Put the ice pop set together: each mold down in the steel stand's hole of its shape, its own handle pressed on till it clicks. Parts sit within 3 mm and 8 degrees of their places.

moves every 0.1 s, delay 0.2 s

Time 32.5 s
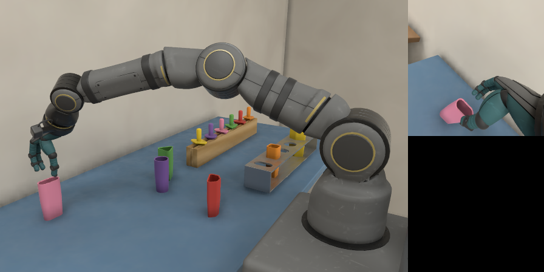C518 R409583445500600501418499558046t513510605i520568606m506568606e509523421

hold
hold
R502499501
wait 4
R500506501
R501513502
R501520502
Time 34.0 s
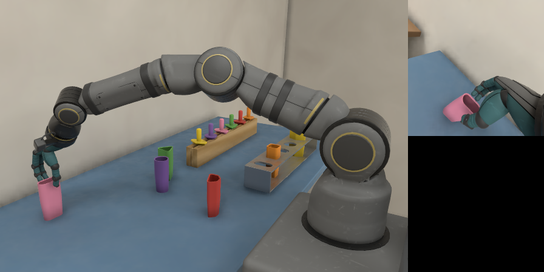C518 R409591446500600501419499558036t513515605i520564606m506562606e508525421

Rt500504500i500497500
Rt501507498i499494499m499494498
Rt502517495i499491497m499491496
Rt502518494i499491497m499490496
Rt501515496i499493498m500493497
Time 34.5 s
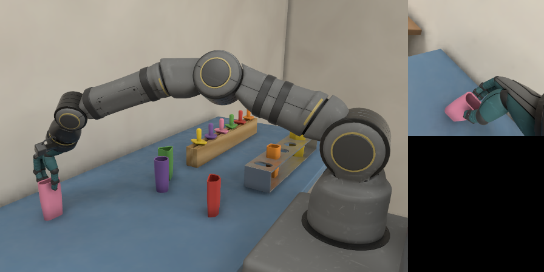C518 R409593446500600501419500558023t513521605i520556606m505556606e508527422

Rt501513496
R504493501500501500500i499494498
R510483504500503500500t500512497m500494498e508485504
R523475509500508500500e517469505
R541474516500514500500e527455504
R557477520500519500500t501513497
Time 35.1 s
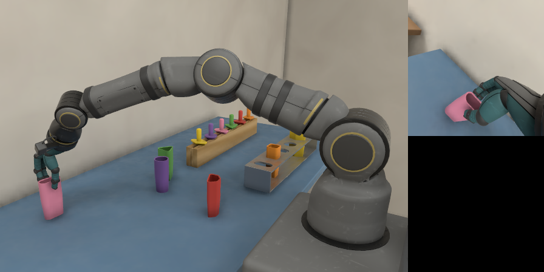C518 R410592446500600501419500559022t513522604i520556605m506556605e509525422

R568482524500523500500
R574485525500524499500
R576487524499525499500
R576487524499525499500
R576488525499525499500
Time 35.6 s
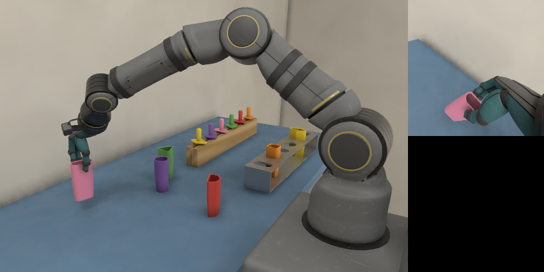C518 R430583453499600501435499576022t512522604i520556605m506556605e521506421

R575489525500524499500
R574490525500524499500
R573489525500524499500
R573488525499524499500
R573488525499525499500
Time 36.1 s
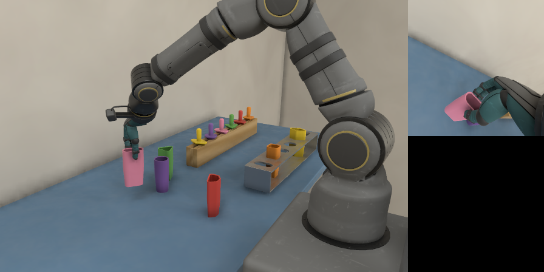C518 R462578464500600500466500594022t512522604i520556605m506556605e539491414

R573488524499525499500
R573488524500524499500
R574488525500524499500
R575488525500524499500
R576489526500524499500
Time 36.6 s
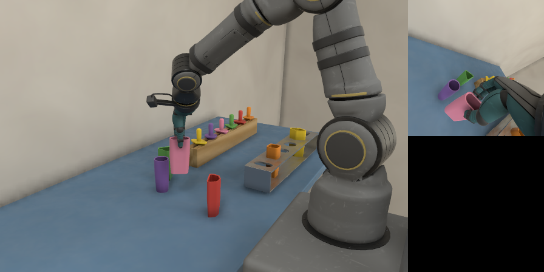C518 R488574472500600500495500600022t512522604i520556605m506556605e549487409

R576490525500524500500
R574492525500524500500
R573494525500524500500
R572497525499524499500
R565504523499522499500
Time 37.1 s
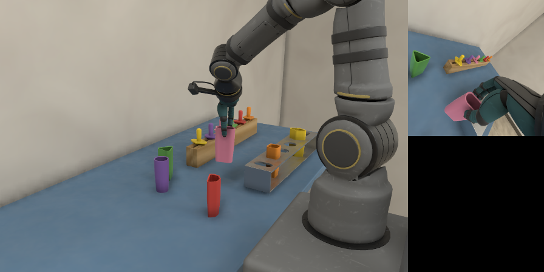C518 R517570482500600500527500596022t512522604i520556605m506556605e558484404

R552513518500518499500
R535516512500512499500
R519512506
R508506503500503500500
R502502501
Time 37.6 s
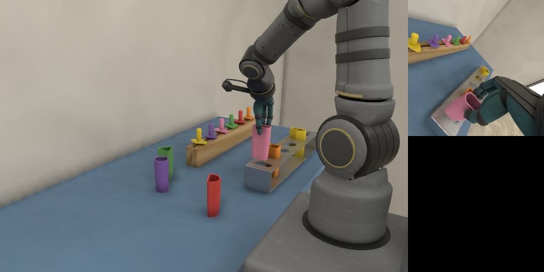C518 R541572490500600499552501585022t512522604i520556605m506556605e560484406

hold
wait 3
R499500500
R498500500
hold
hold
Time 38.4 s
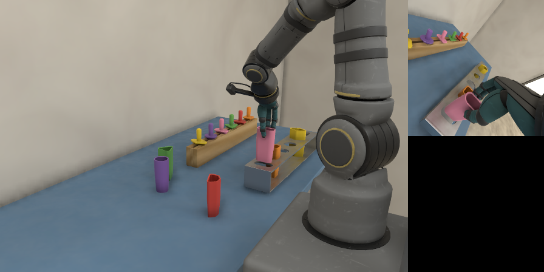C518 R543574490500600499554501584022t512522604i520556605m506556605e560485407

hold
hold
R499502501500501499500
R499505501499501498500i500495499m499494498
R499510501
R499515500
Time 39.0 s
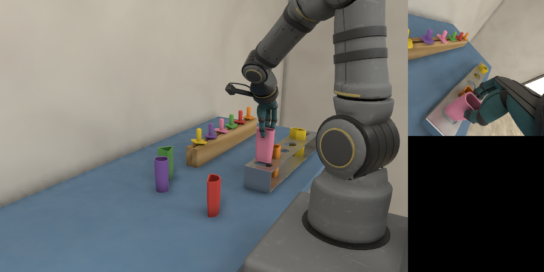C518 R543574490500600499555501584022t512522604i520556605m506556605e559485407

R499521500
R499526500
R499529500t501511497i499495499m500495498
R500529501
R500526501
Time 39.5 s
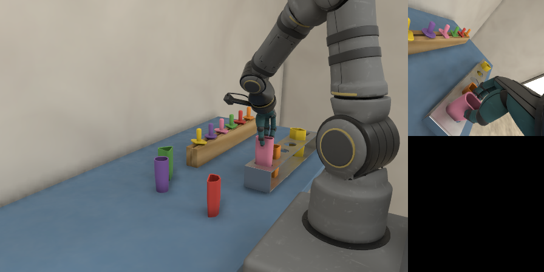C518 R543582490502600498555501584022t513522604i520556605m505556605e556486412

R500522500
R499517500
R499512500t501509498i499496499m500495499
Rt500503500i500499500m500498500
R500502500t500499500i500501500m500501500
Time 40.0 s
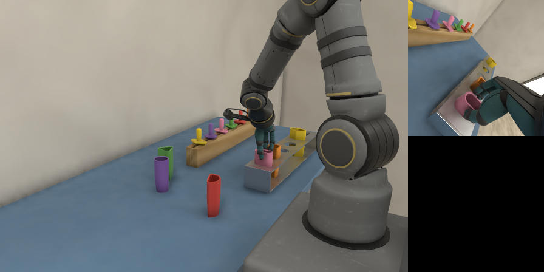C518 R542591490502600498555501584022t513522604i520556605m506556605e552488417

Rt500499500i500502500
Rt500498500i500502500m500502500
Rt500498500i500503500m500503500
Rt500495500i500506500m500506500
Rm500506500
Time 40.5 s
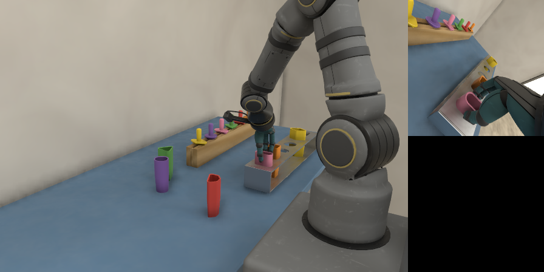C518 R542591490501600498555501584026t512520605i520558605m506558606e552488417

Ri500504500
hold
hold
Rt501499500
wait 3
R499486501t500498500i500502500m500502500
R495473500t500492500i500508500m500508500
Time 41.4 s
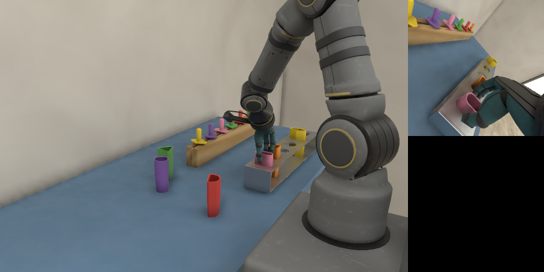C518 R542591490501600498555501584037t513515605i520564605m506564606e552488417

R481465499500498500500t500489500i500511500m500511500
R464467497500496500500
R447477495500494500500
R436487493500494500500
R431496491500494500500
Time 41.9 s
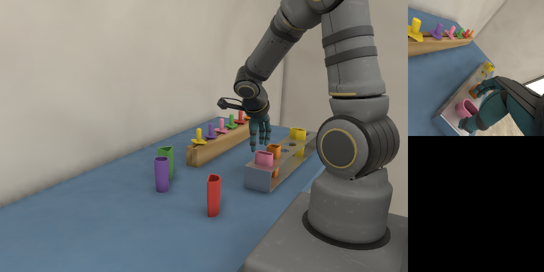C518 R536582490502600499553500585057t513505605i520574606m506575606e554486413

R429500491500494500500e478510514
R428501492500493501500
R428501493500493501500
R427501492500493501500
R427501492501493501500
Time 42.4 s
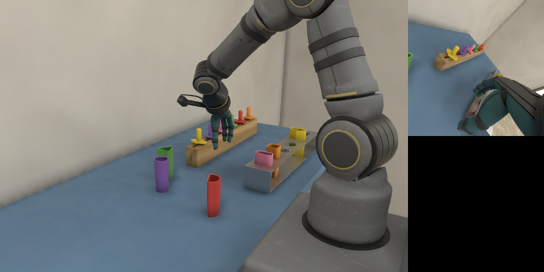C518 R506580486502600499545500589059t513504605i520575605m506575606e545490417

R427502492501493501500
R430503493501493501500
R440507494
R453509495500496500500
R471508496500497500500
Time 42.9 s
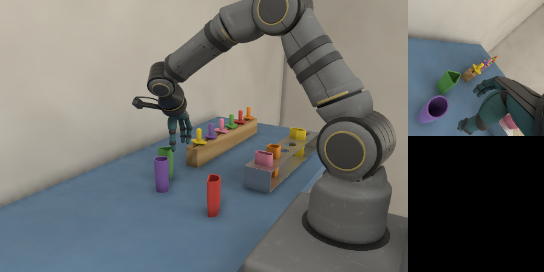C518 R481580484501600500537500593059t513504605i520575605m506575606e535496421

hold
R495502499
hold
hold
hold
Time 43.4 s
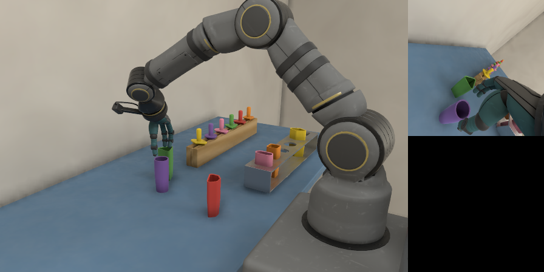C518 R471583482502600500534500594059t513504605i520575605m506575606e527502423

R501505501500502501500
R500511501500503501500
R500519500
R499524500500502500500t500503500i500498500m500497500
R500523500t500509500i500492500m500492500
R500519500t500511500i500489500m500488500
R500512500t500505500i500498500m500498499
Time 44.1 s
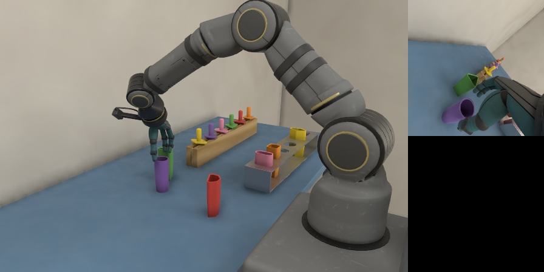C518 R471588482501600500537500593059t513504605i520575605m506575606e526504424

Rt501516498i499493499m499493498
Rt500502500i500497500m500497500
Rt500506499i500494499m500495499
R500500500t501513497i500492499m500491498
Rt501518496i499492499m500491498
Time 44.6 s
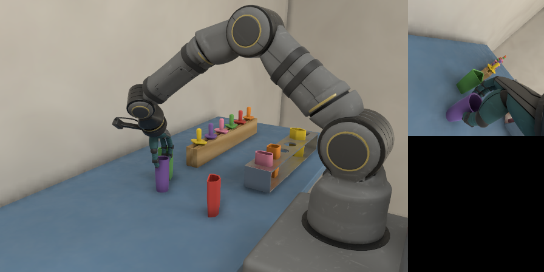C518 R471593482501600500537500593036t513517604i520565605m505566605e524506425

Rt501513497i499495499m500493498
Rt500511498i499494499m500493499
Rt500507499i500496500m500494500
Rt500505500i500497500m500496500
Rt500503500i500498500
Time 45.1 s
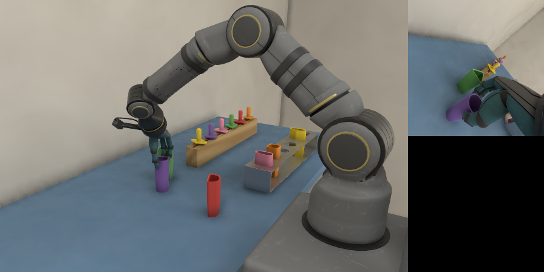C518 R471593482501600500537500593034t513517604i520563605m506564605e524506425

Rt500502500i500499500m500497500
R501500500
Rt500502500m500498500
Rt500501500i499500500
hold
Rm500499499
R500493501t500501500
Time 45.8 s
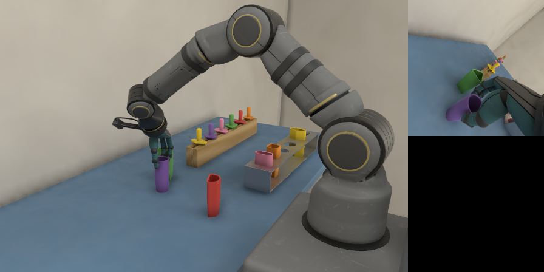C518 R471593482501600500537500593036t513514605i519563605m506563606e524506425

R500480501i501500500
R507466505500501500500
R520457511500503500500
R536460519500504500500
R550470527500505500500e532478500
R559481531500506500500
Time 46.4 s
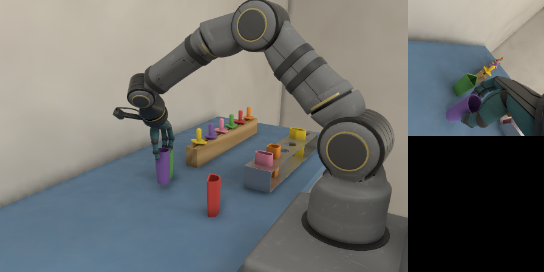C518 R473585483501600500538500593037t513514605i520563605m506563605e527503423

R562487533500506500500
R563490534500506499500
R563490534500506499500
R563491534500506499500
R563492534500506500500
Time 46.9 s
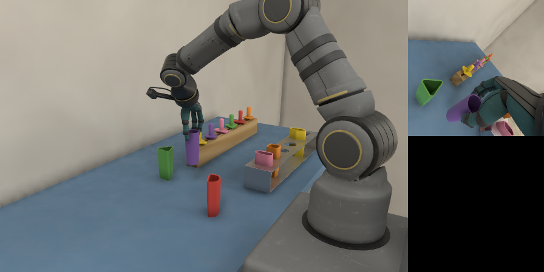C518 R494576495501600500544500590037t513514605i520563605m506563605e539495423

R563493533500506500500
R563492532500506500500
R564493531500506499500
R565493531500506499500
R566493532500506499500
